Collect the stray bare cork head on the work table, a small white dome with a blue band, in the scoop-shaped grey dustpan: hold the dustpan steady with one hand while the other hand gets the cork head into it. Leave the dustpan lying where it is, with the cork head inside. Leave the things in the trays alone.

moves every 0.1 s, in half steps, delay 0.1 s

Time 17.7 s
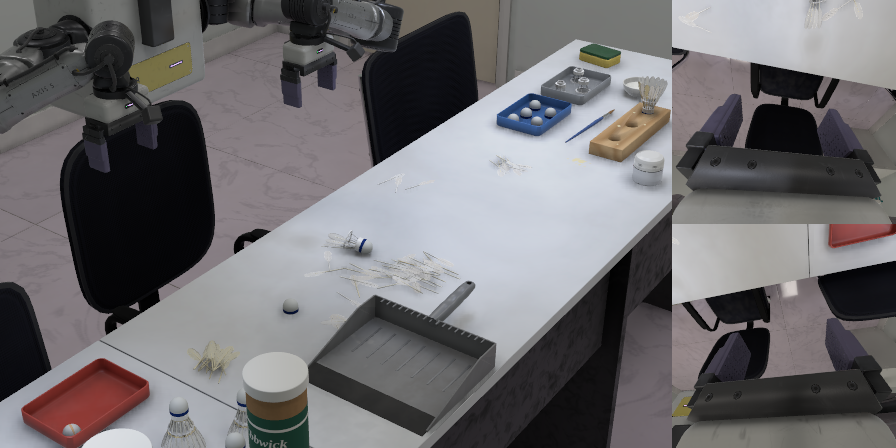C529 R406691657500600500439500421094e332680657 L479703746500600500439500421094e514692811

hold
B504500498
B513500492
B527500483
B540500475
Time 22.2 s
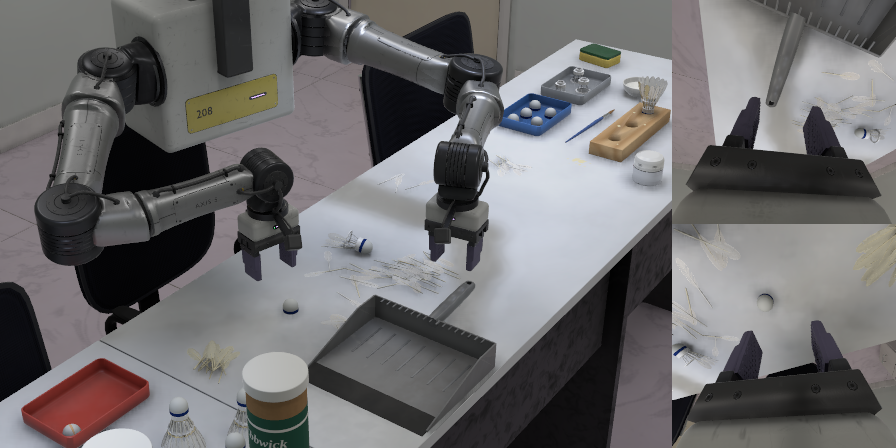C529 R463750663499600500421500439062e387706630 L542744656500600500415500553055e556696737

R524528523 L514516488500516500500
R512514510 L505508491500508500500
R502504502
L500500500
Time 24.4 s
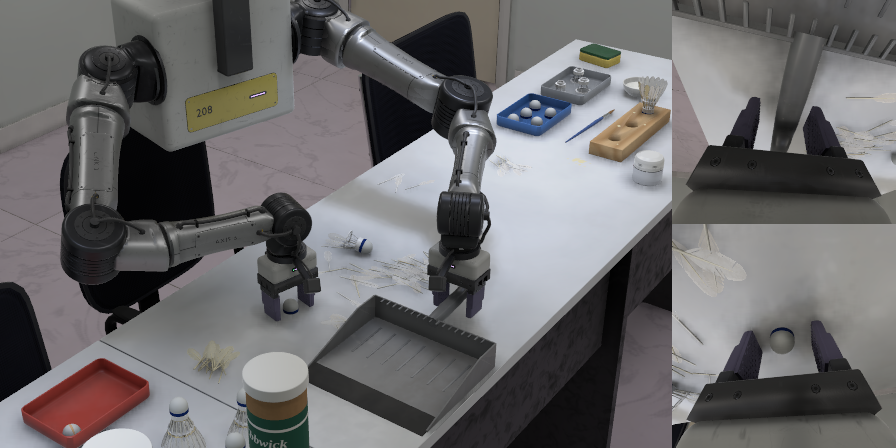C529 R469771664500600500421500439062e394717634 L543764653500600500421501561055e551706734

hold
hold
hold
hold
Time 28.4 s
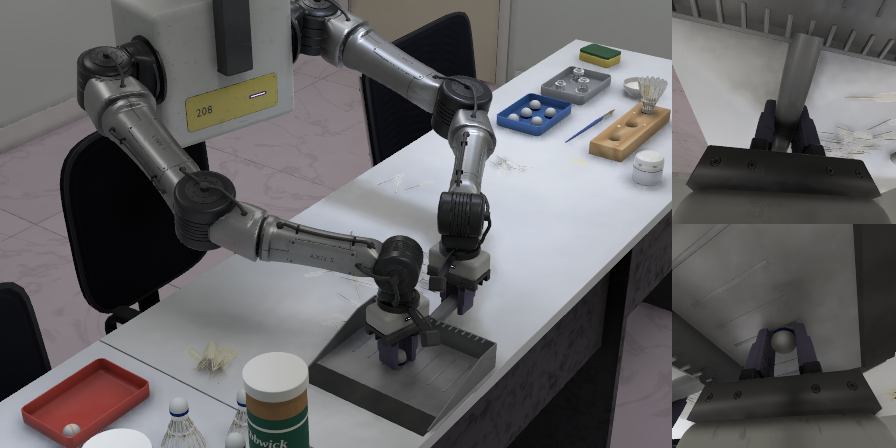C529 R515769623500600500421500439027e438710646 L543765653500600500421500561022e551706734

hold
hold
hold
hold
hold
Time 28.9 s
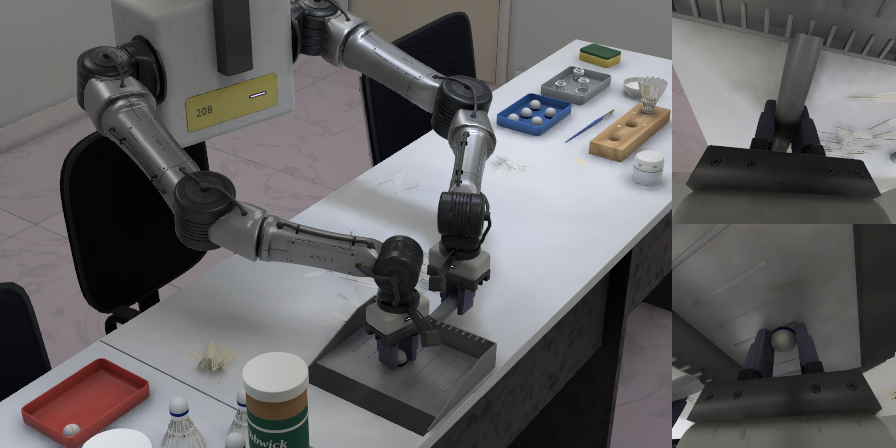C529 R515770623500600500421500439034e438710646 L543765653500600500421500561022e551706734

hold
hold
R500494500
R500478500
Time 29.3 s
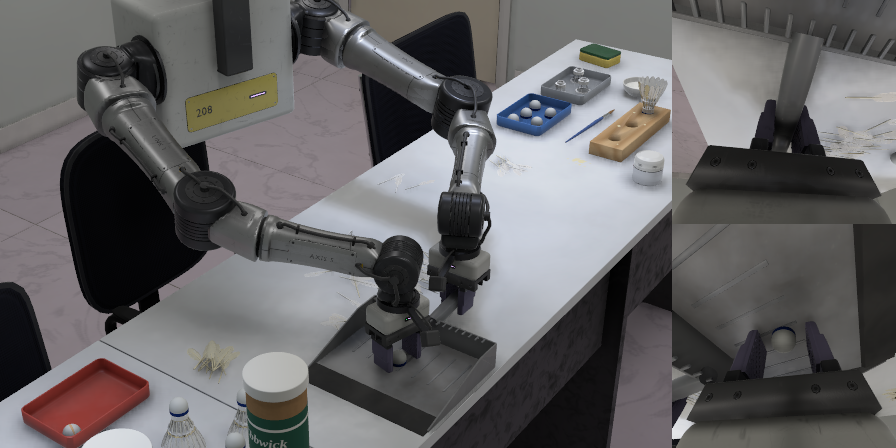C529 R515769623500600500421500439050e438710646 L543765653500600500421500561022e551706734

R498456500
R494432501
R486416504
R473408508e461454465
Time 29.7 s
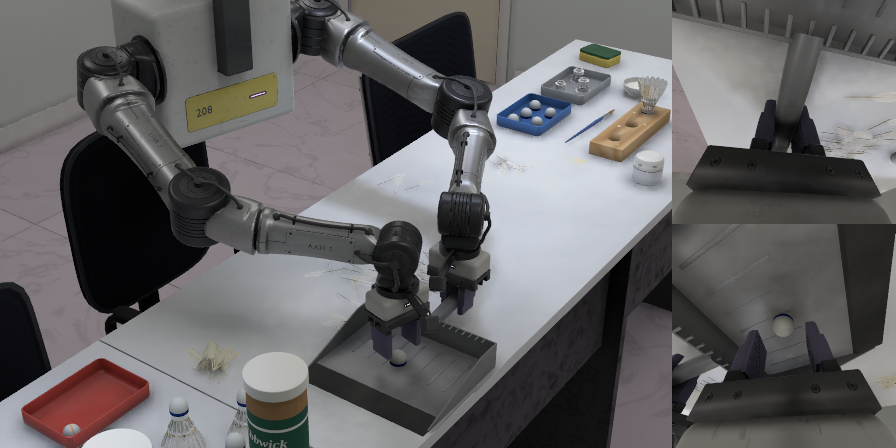C529 R515761623500600500421500439050e436706644 L543765653500600500421500561022e551706734

R462412514e450456465
R452418515e447464467
R454432515502500500500e450472473
R462452514
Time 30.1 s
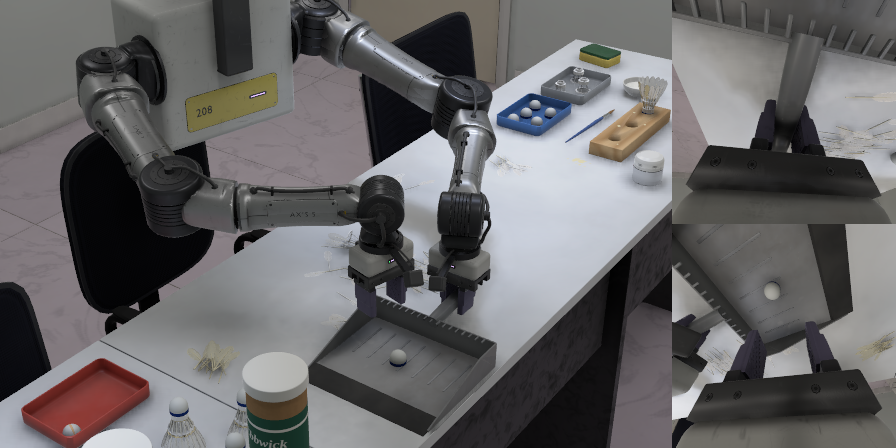C529 R507742626500600499421500439050e426697636 L543764653500600500421500561022e551706734

R475470510
R488486504
hold
hold
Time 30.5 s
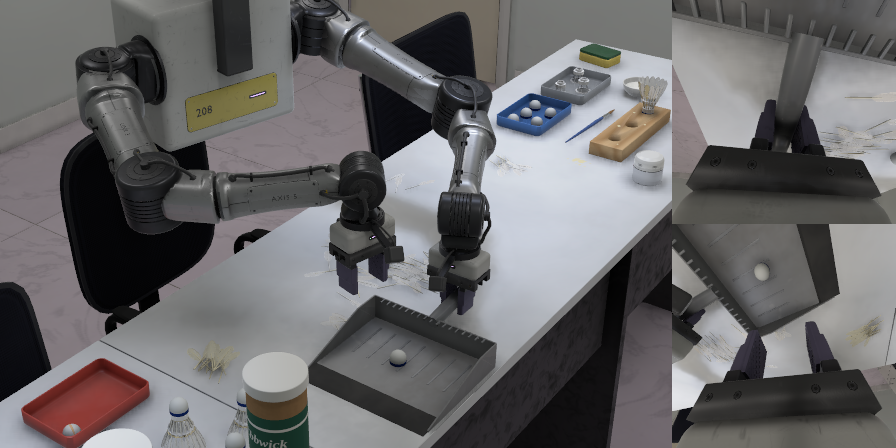C529 R502734628500600500421500439050e420694633 L543765653500600500421500561022e551706734

hold
L500500500500500498528
hold
hold
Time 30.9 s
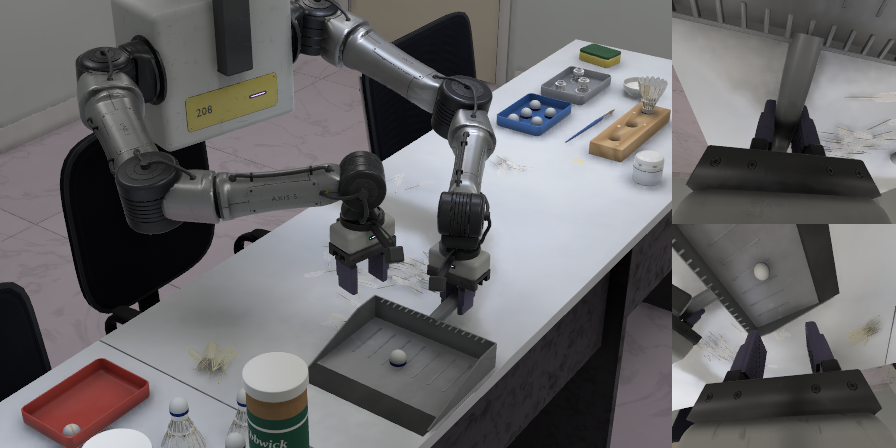C529 R502734627500600500421500439050e420694634 L543764653500600500421500561022e551706734

L500500500
hold
hold
hold
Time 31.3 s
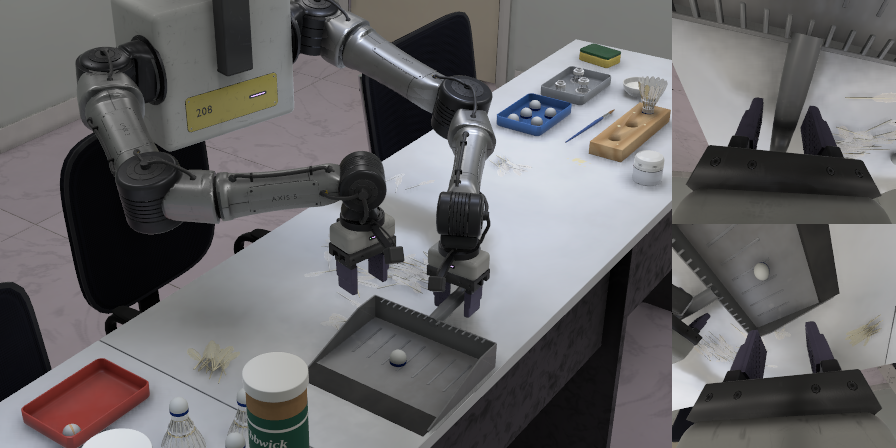C529 R502734627500600500421500439050e420694634 L543764653500600500421500561050e551706734

L500486500
L500470500
L499444504
L496426515
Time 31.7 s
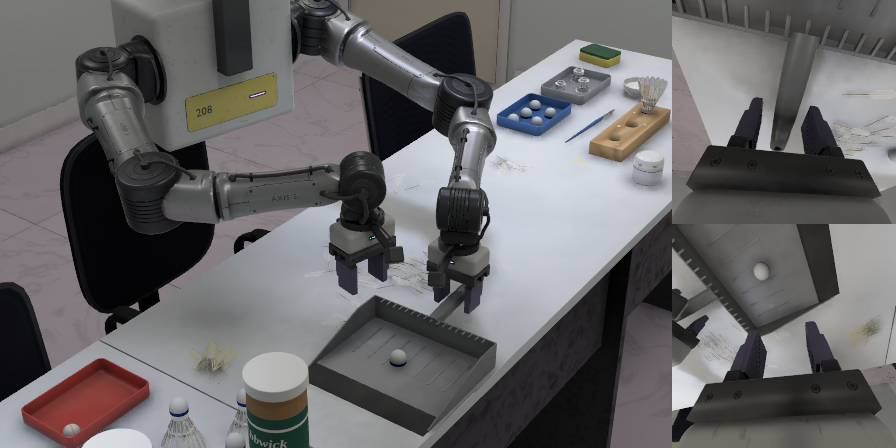C529 R502734628500600500421500439050e420694634 L543761653501600500421501561050e552705734

L490414528
L485414539
L481422549
L478434558500500502500
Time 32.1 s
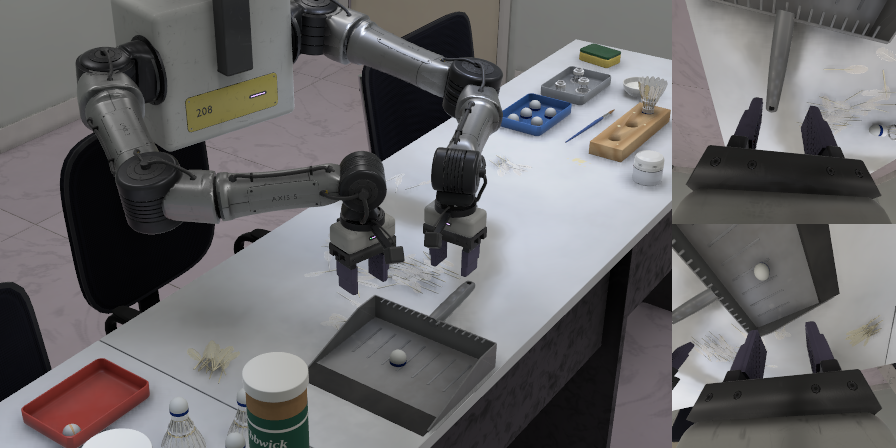C529 R502734627500600500421500439050e420694634 L541744659501600500421501561050e557697739

L481452551e526474537
L487468538
L493482519
hold
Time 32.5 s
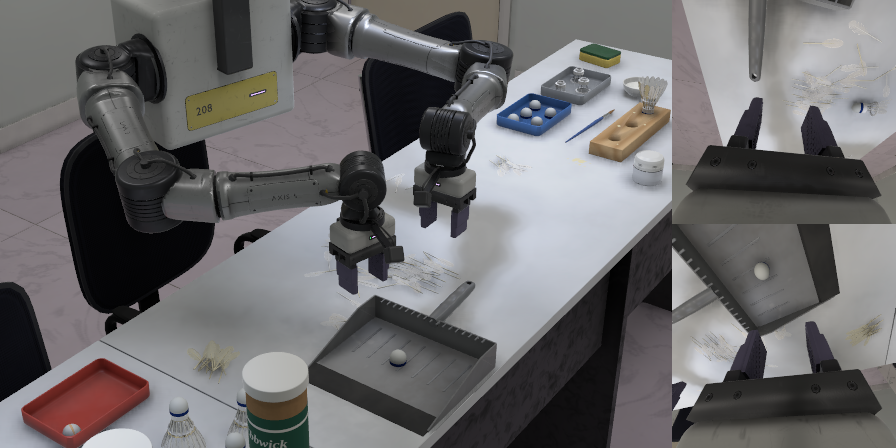C529 R502734628500600500421500439050e420694634 L537733669500600499421501561050e563692747

hold
L498500500
hold
L500500500
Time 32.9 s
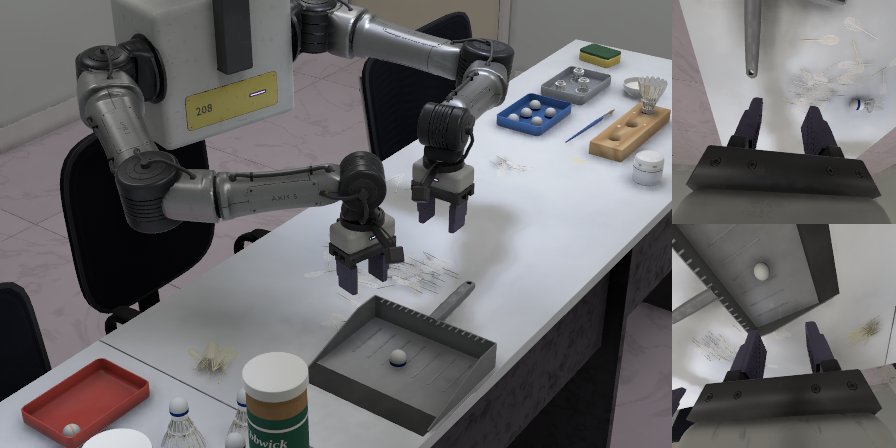C529 R502734627500600500421500439050e420694634 L536732670500600500421500561050e563692747

hold
hold
hold
hold
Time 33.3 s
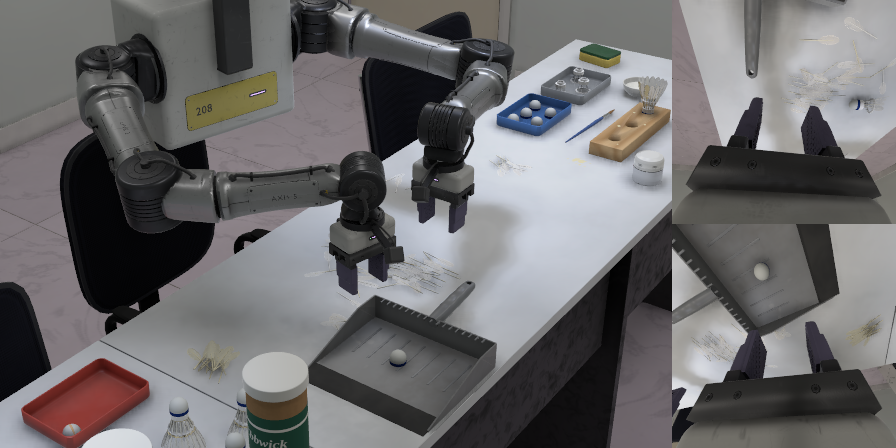C529 R502734627500600500421500439050e420694634 L537732670500600500421500561050e563692747

hold
hold
hold
hold
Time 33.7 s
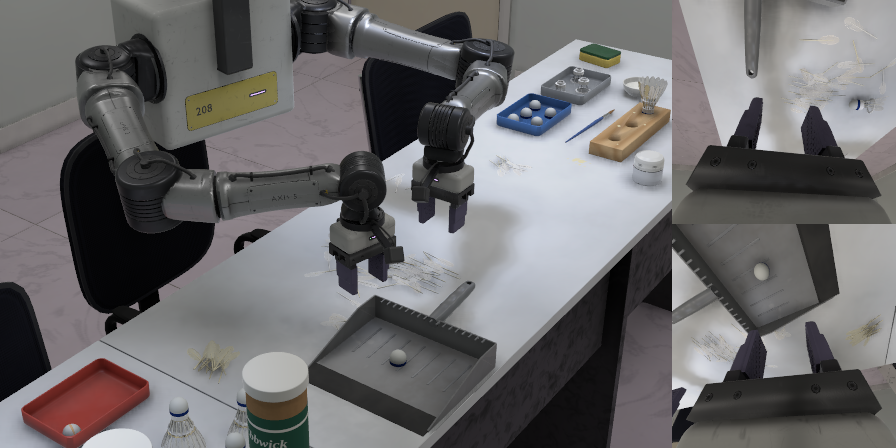C529 R502734627500600500421500439050e420694634 L536732670500600500421500561050e563692747

done
